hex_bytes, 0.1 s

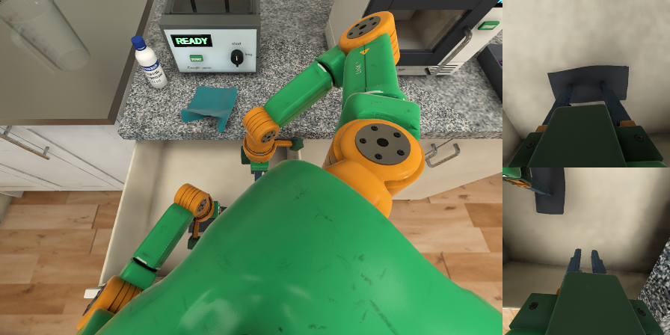R 18 538 214, 0 100 -1, -1 1 100, 20. L -124 640 108, 0 100 0, 100 0 3, 54. Camera 1347, 0 92 40, 100 0 0

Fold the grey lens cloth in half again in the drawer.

800800800800800800C038008008008017F6802653
